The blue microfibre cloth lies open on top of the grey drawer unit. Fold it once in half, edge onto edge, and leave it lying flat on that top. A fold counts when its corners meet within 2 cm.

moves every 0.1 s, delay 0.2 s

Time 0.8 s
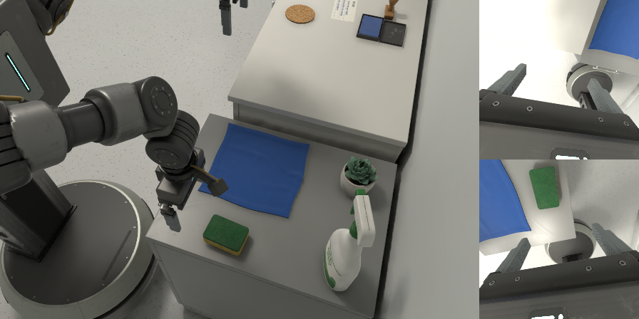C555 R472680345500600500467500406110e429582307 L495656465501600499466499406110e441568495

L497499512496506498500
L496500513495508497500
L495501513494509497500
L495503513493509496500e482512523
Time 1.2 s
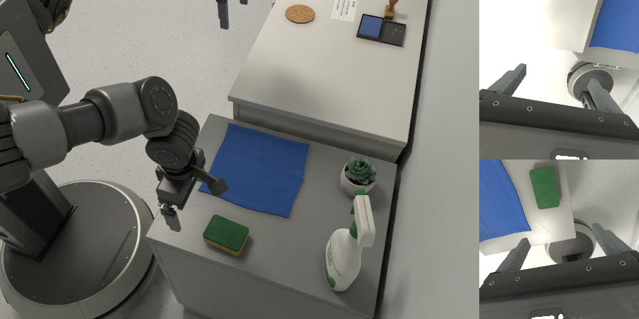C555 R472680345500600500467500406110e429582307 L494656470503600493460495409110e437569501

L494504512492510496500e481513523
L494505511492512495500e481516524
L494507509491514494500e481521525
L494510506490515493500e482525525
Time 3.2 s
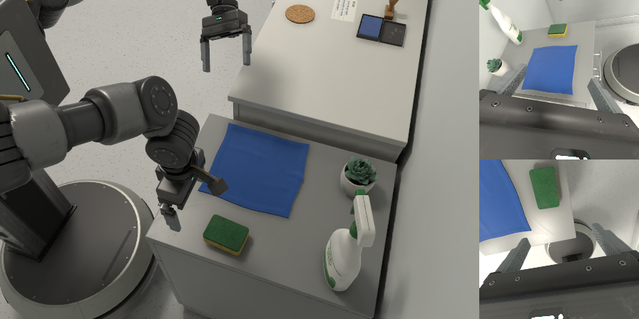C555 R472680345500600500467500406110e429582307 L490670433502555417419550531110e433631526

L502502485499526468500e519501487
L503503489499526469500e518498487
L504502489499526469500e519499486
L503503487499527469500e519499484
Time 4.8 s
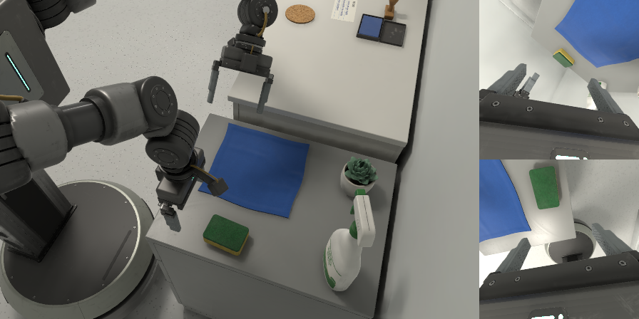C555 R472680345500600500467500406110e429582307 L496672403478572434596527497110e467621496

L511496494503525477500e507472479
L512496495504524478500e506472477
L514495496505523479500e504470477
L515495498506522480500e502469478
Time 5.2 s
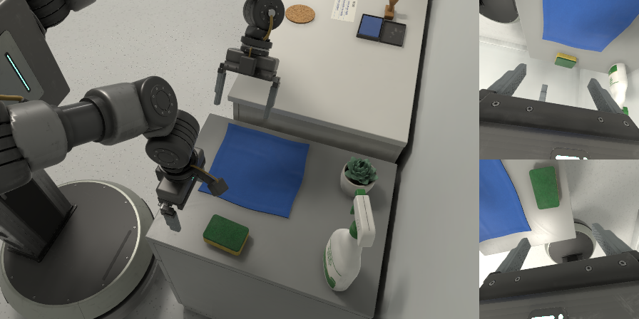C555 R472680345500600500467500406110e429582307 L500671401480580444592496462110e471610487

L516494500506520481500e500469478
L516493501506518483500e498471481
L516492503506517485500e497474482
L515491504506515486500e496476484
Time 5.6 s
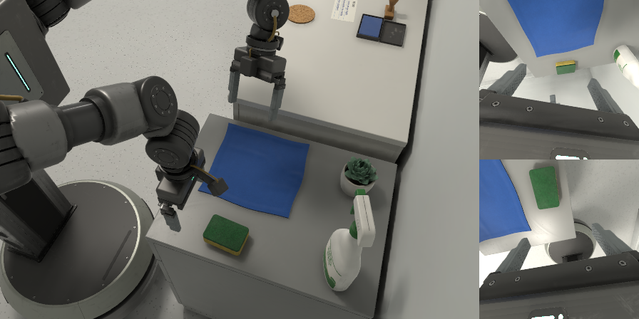C555 R472680345500600500467500406110e429582307 L506669400488589456572477434110e472598478

L514491505506513487500e495478487
L513491506506511489500e495481488
L511491505505509491500e495484490
L509493504504507493500e496487492
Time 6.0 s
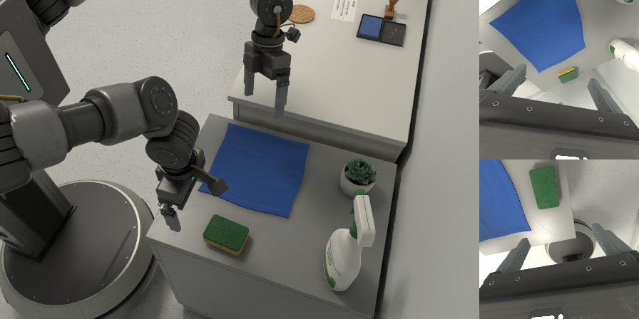C555 R472680345500600500467500406110e429582307 L512666401498594465550471419110e471588472

L507494504503506494500e497490494
L505496503502504496500e497492496
L503497502502502498500e498496497
hold
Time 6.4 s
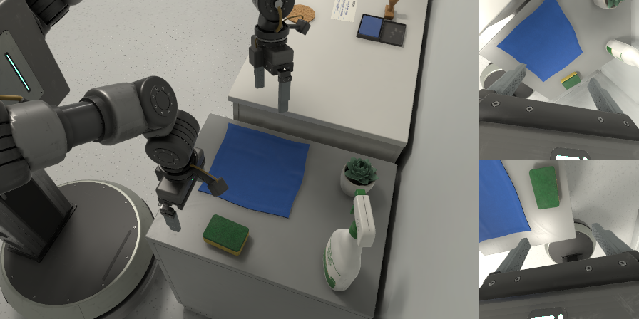C555 R472680345500600500467500406110e429582307 L516663403505595471537471412110e469582468

hold
hold
R494500485 L502501491498494504460
R489500470e490489477 L505501482497489509460
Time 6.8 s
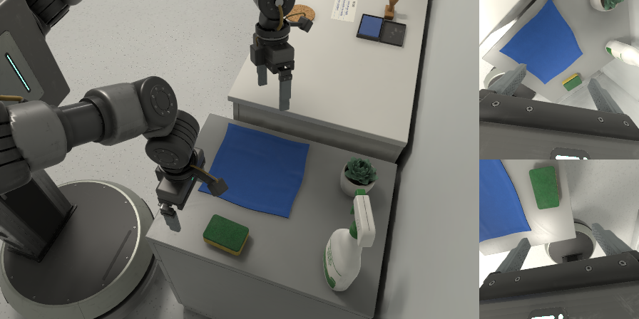C555 R472680345500600500467500406110e429582307 L517662404506596472535472411110e468581467

R486500458e484483473 L507501476497486511460
R485500456e481480477 L507502475497486511460
R484499459e481480482 L506504478497486511460
R487499468e484482489 L507505479498486511460
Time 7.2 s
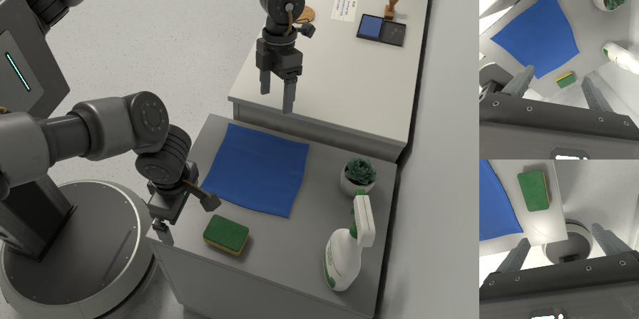C555 R469680336500600500467500406110e426578300 L519662398500595469548473417079e471584462

R492499481e491489495 L508509478498486511500
R497500491e497495499 L508513476499485511500
L508516477499486512500
L508520478499486511500
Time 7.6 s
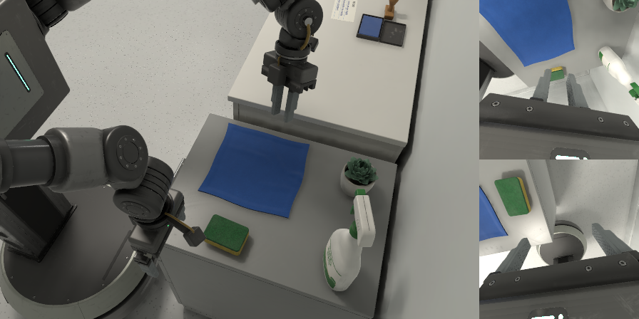C555 R464680322500600500467500405110e420572294 L522664389492594466568480429024e476589452

R500500501 L508526479499486511500
L507532478500486511500
L508538478501487509500
L508545479502487507500
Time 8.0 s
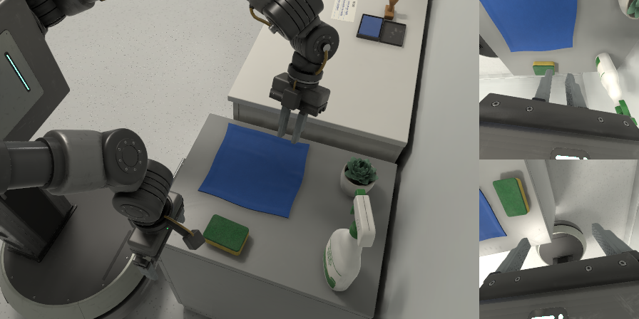C555 R464680322500600500467500406110e420571295 L525673380484591462583492445024e480598440

L507548483502489504500
L505549486502490503500
L504544489502493502500
L503537492501495502500
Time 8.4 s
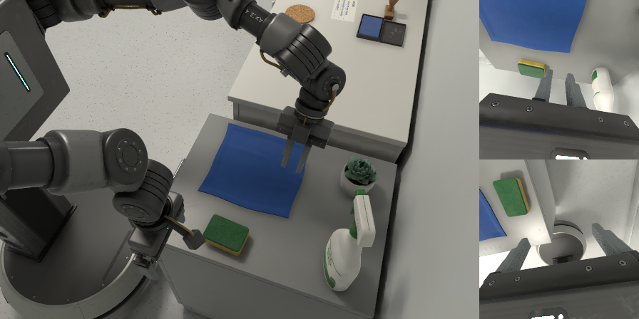C555 R464680322500600500467500406110e420571295 L528690372480590461592503460024e482613427

L502522495
hold
hold
hold
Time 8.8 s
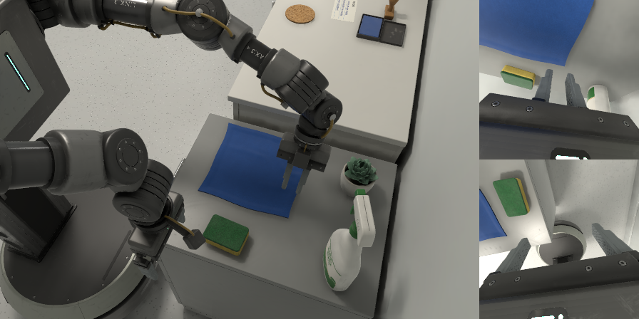C555 R464680322500600500467500406110e420571295 L530705368480590461594506467024e481625420

hold
L497510492
L493521484
L490530481500501500500
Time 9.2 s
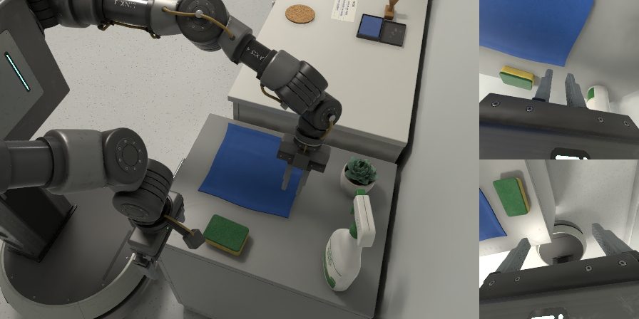C555 R464680322500600500467500406110e420571295 L530705368481590460594506467024e481625420

L492531484
L495527489
L498521494
L500512498
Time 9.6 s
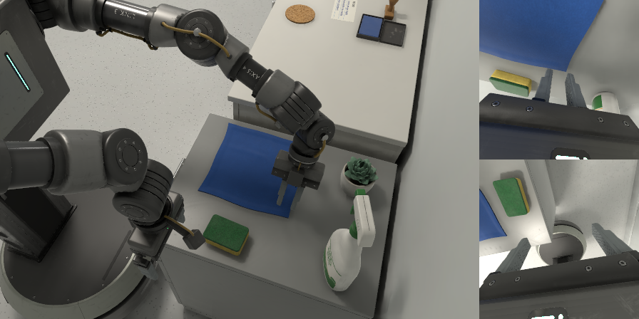C555 R464680322500600500467500406110e420571295 L527715362480590461594506467024e480633414

hold
hold
hold
L499504500501500500496
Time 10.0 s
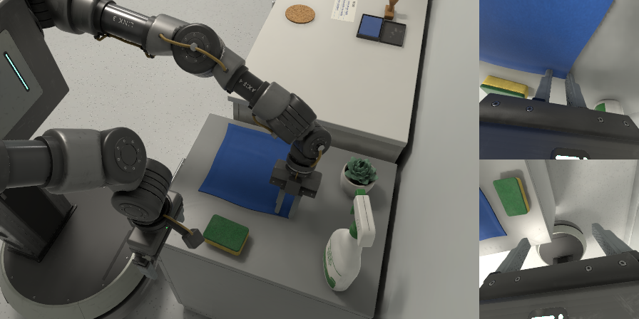C555 R464680322500600500467500406110e420571295 L526720360481590460594505467024e478637412

hold
hold
L499504500500500501496
hold
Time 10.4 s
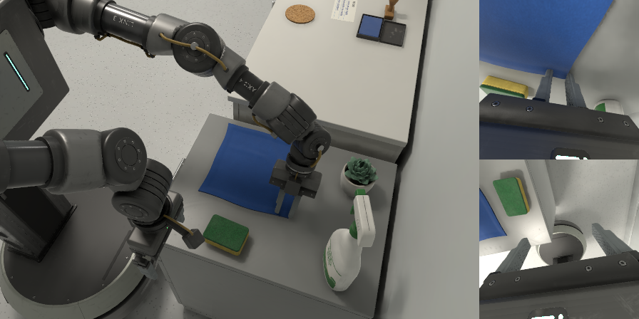C555 R464680322500600500467500406110e420571295 L526720360481590461594505467020e478637412

L499504500500500501496
hold
L499504500500500500497
hold
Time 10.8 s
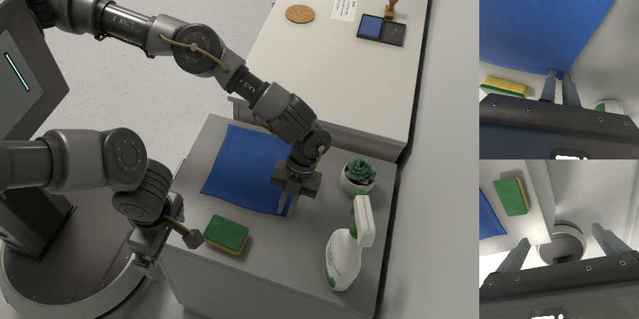C555 R464680322500600500467500406110e420571295 L527720360481590460594505467013e478637412

L498504501501500500497
hold
L499504500501500501497
hold
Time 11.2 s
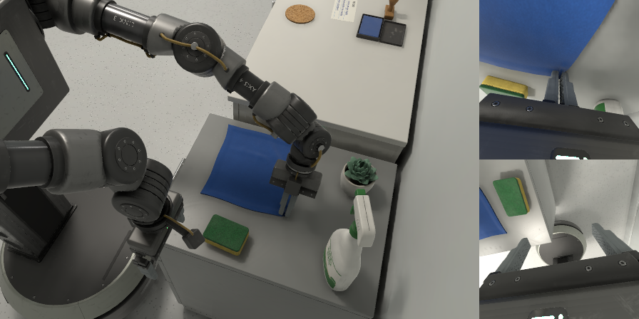C555 R464680322500600500467500406110e420571295 L526720360481590460594505467005e478637412

hold
L496499505
L490490512502498500500
L484479520504497499505
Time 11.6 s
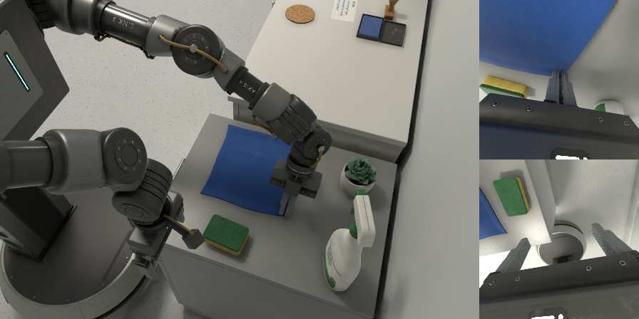C555 R464680322500600500467500406110e420571295 L526720360481590461594506467003e478638411

L479469526506498498500
L474469530507499498500e508471551
L470475533508499497500e503476549
L467483533509500497500
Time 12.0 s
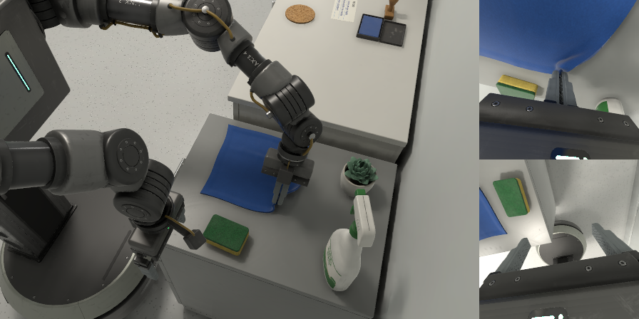C555 R464680322500600500467500406110e420571295 L521713367483592465595506470003e483627428

L462488532510500496500
L459488524512500495500
L457485512514500494500
L459484500515501493500
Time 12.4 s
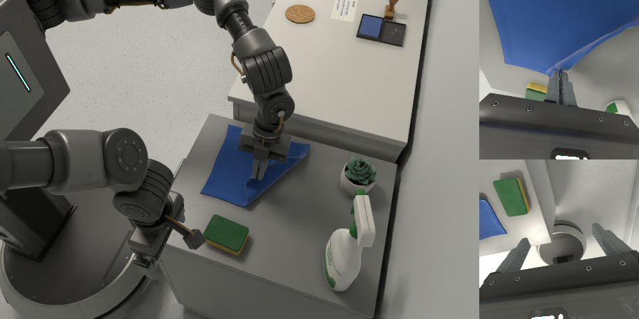C555 R464680322500600500467500406110e419571295 L508705379489596476596504471003e483618446

L464485491515501493500
L474489490512500495500e495478463
L487494494
hold
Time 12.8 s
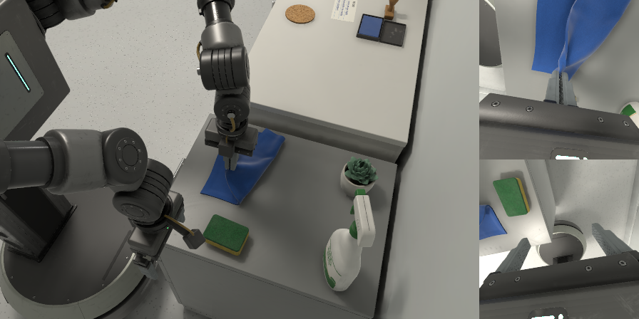C555 R464680322500600500467500406110e420571295 L492700381498600494596500471003e482610441

L500500501500500500500
hold
hold
hold
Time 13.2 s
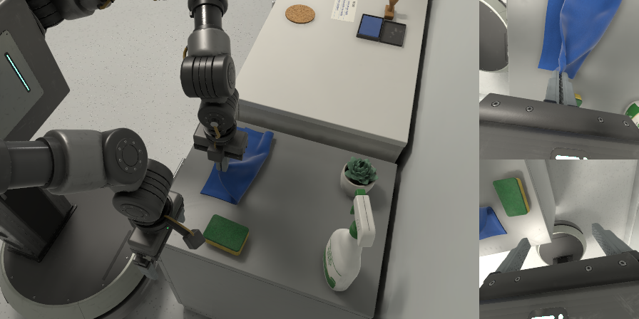C555 R464680322500600500467500406110e420571295 L488698380500600500596500472003e482606436

hold
hold
hold
L489506499500501500500
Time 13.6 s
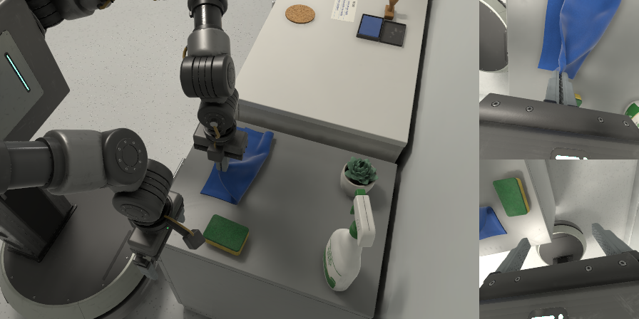C555 R464680322500600500467500406110e420571295 L488698379500600500596500472003e482606436

L478513499500502500500
L474520498
L478525497500501500500
L483530497
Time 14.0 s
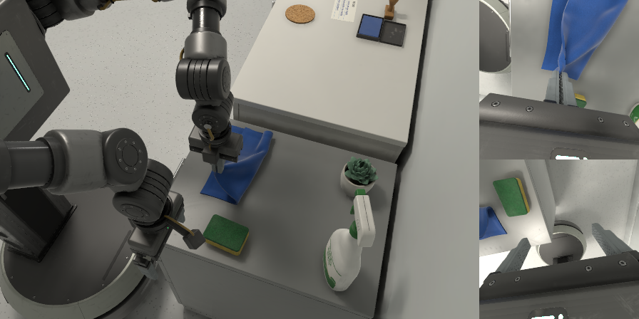C555 R464680322500600500467500406110e420571295 L484701379500600500595500470003e482608435

L488532497
L493528497
L496522498
L498513499
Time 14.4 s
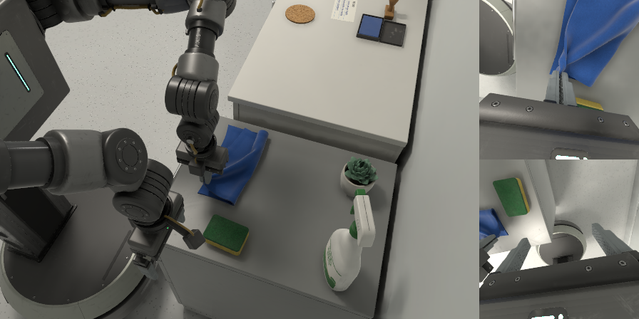C555 R464680322500600500467500406110e420571295 L477712378500600500595500469003e483616432

hold
hold
hold
L500500500500500500523
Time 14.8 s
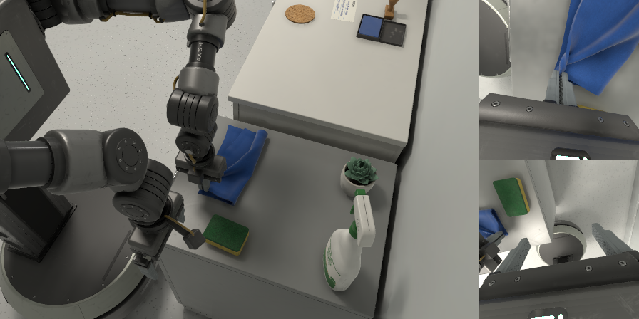C555 R464680322500600500467500406110e420571295 L476718377500600500595500469003e483621431

hold
hold
hold
hold
hold
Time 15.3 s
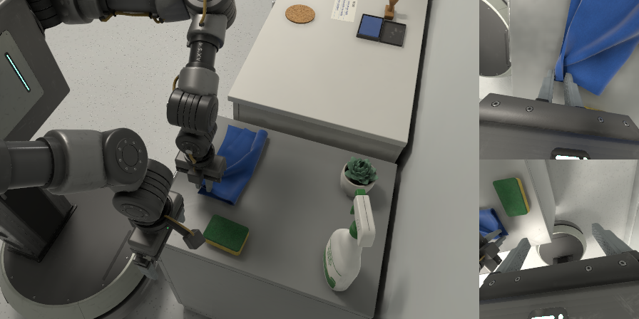C555 R464680322500600500467500406110e420571295 L476718377500600500595500469025e483621431

L501493502
L503482505
L507474513
L514472525
L519477534e499479537
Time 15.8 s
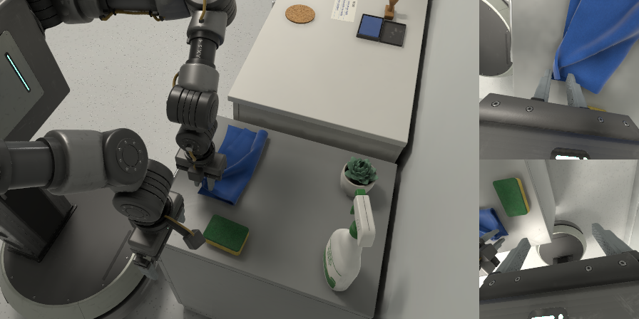C555 R464680322500600500467500406110e420571295 L477715378500600500595500469026e483618432

L522484540500501500500
L524490543
L525494543
L525498544
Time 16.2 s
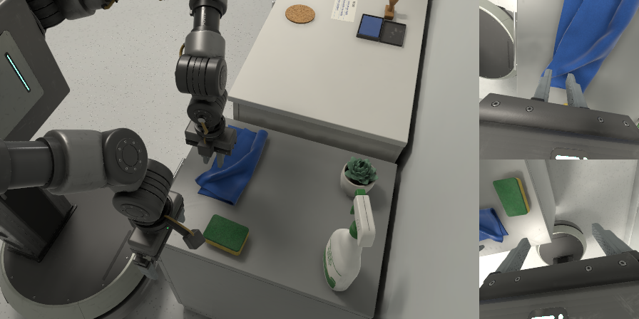C555 R464680322500600500467500406110e420571295 L483706391500600500595500469026e483611446

L524501544500501500500
L524504543
L524506542500501500500
L522508538e493501525
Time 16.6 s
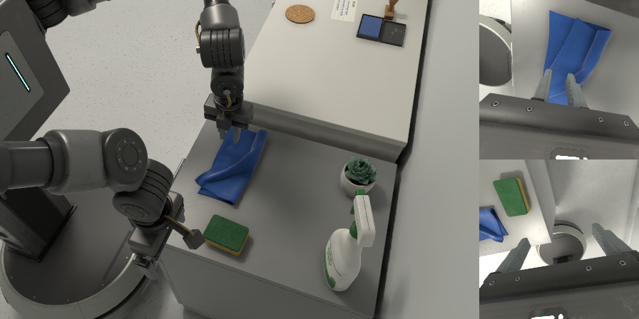C555 R464680322500600500467500406110e420571295 L493704409500600500595500468026e480610463

L518509533e494501519
L512507522e496503513
L506504511
hold
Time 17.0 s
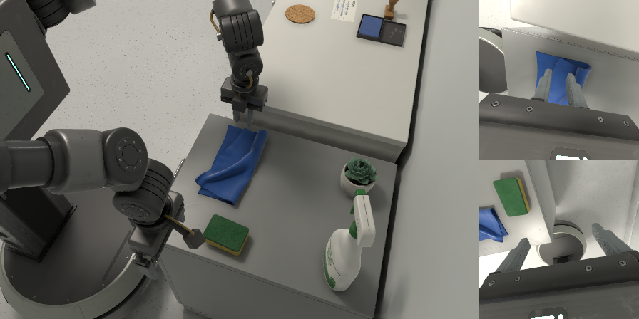C555 R464680322500600500467500406110e420571295 L502707424500600499594500467026e477611473

hold
hold
hold
L497512494
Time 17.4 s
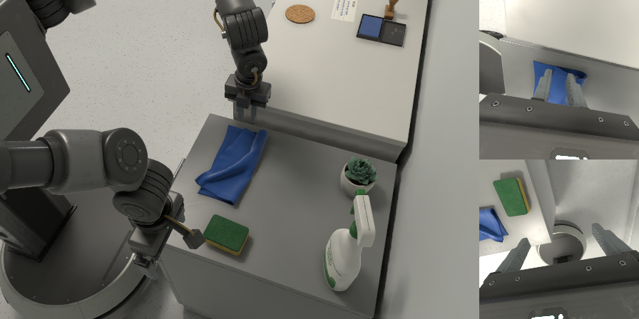C555 R464680322500600500467500406110e420571295 L503708427500600500595500467026e477612475

L495525490500499500500
L495529491
L498523496500499500500
L499513499
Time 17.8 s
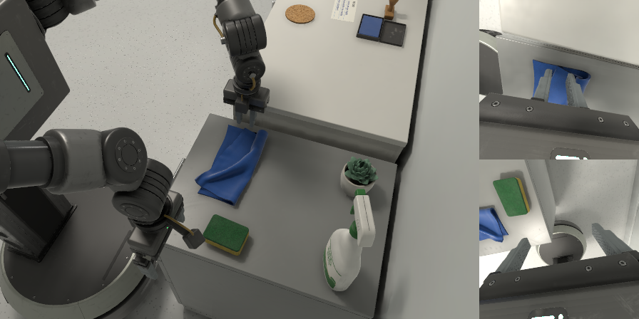C555 R464680322500600500467500406110e420571295 L502713425500600500595500468026e478615473

hold
hold
hold
hold
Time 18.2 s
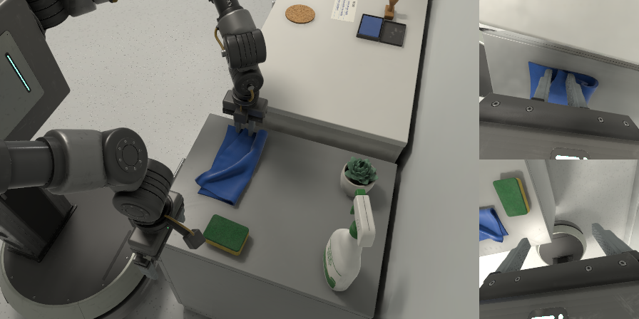C555 R464680322500600500467500406110e420571295 L502720424500600500595500469026e479619472

L500500500500500500496
hold
hold
L500500500500500500496
hold
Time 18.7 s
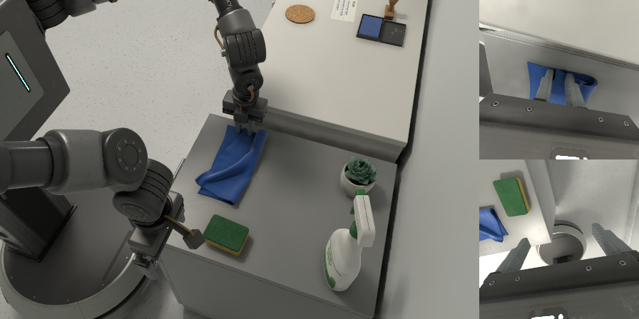C555 R464680322500600500467500406110e420571295 L502719424500600500595500469022e479619472

L500500500500500500496
hold
L500501500500500500496
hold
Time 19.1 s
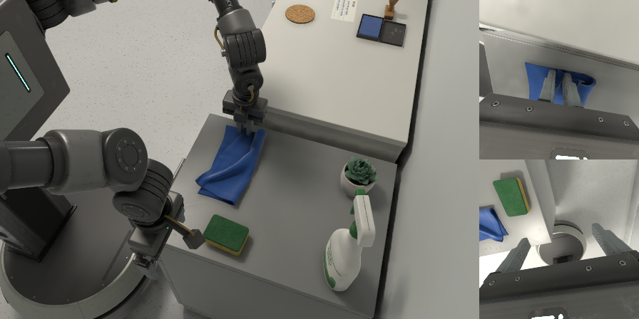C555 R464680322500600500467500406110e420571295 L502719424500600500595500469015e479619472

L500500500500500500497
hold
L499500500500500500497
hold
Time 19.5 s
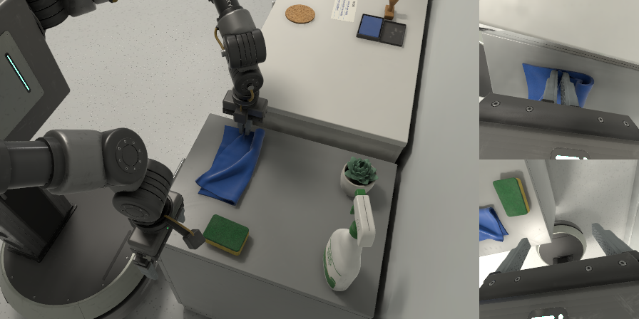C555 R464680322500600500467500406110e420571295 L502719424500600500595500469008e479619472

hold
hold
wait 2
L496489497
L492476494
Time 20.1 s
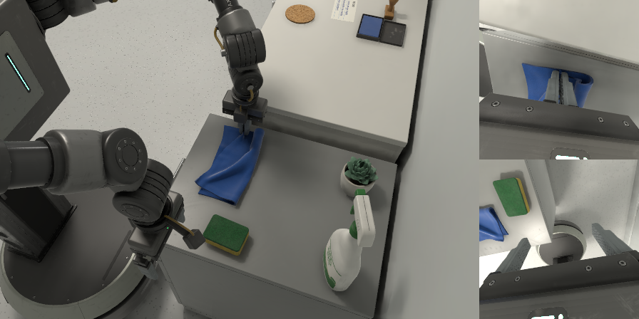C555 R464680322500600500467500406110e420571295 L502719424500600500595500469004e479619472

L489465491
L488462490
L489464491
L491471493501500501500
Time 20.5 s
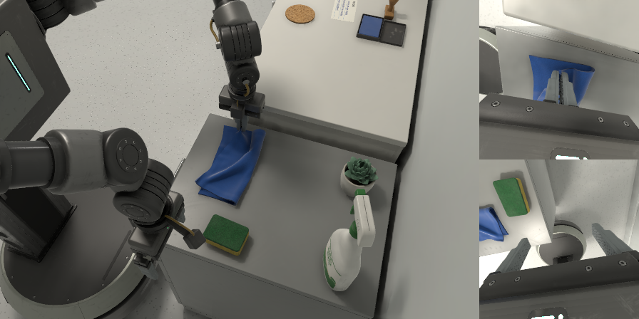C555 R464680322500600500467500406110e420571295 L499711422501600499595499469004e478615473

L494483496
hold
hold
hold
